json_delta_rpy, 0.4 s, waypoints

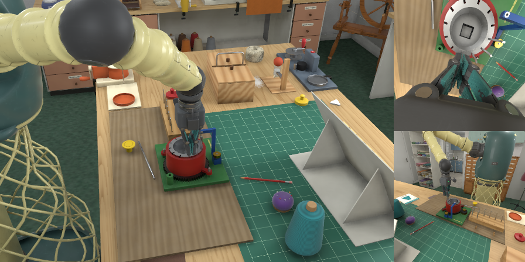R 569 -375 165, -1 0 -100, 99 -16 0, 2. Base. Camera 218 -1276 919, 31 75 -58, 92 -38 0

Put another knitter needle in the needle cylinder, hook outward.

{"arm": {"position": {"x": 0.2, "y": -0.1, "z": -6.4}, "rotation": {"roll": 0.1, "pitch": -0.1, "yaw": 0.0}, "grip": 0.00}}
